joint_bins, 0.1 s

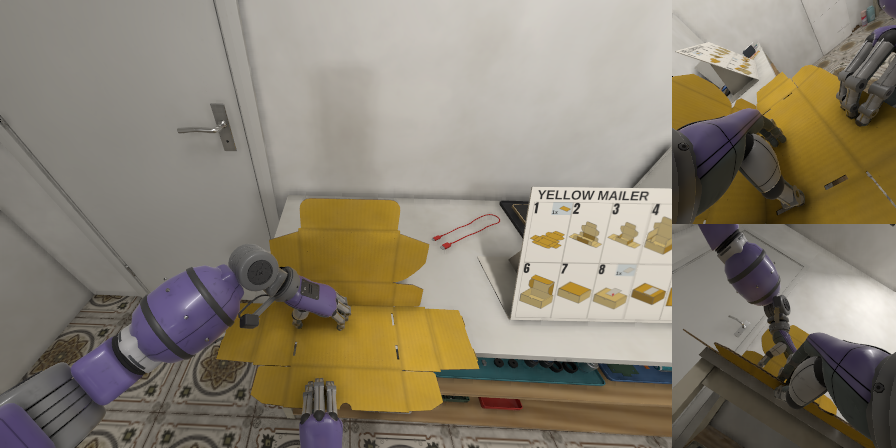R joints 21 16 -76 90 72 72 -68, 315 58 771, 88 15 -46, 45 8 89, 0, tips 15 37 123, 21 52 125, 4 52 124, -12 50 120. L joints 54 33 -44 100 67 -68 -47, 442 62 777, 5 0 -100, -9 100 -1, 75, tips 15 -1 124, 21 -90 125, 4 -92 125, -13 -93 122. Torso joints 425. Base. Camera 170 6 1315, 75 6 -66, 8 -100 0

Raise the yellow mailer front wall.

128 128 128 128 128 128 128 3 128 128 128 128 128 128 128 128 128 128 128 128 128 128 128 128 128 128 128 203 128 128 128 128 127 128 128 128 128 128 128 128 128 128 128 128
